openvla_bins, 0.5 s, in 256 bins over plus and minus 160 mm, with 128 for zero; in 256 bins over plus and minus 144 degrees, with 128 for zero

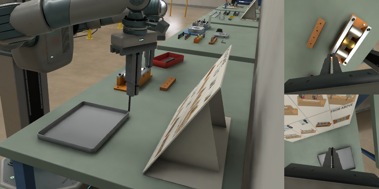R -27 -10 815, -5 92 40, -71 25 -66, 4. L 31 -143 1350, -5 92 40, -96 7 -28, 8. Base. Camera 467, 5 -92 -39

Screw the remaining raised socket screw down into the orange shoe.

128 128 128 128 128 128 0 128 129 129 129 104 118 47 128 128 128
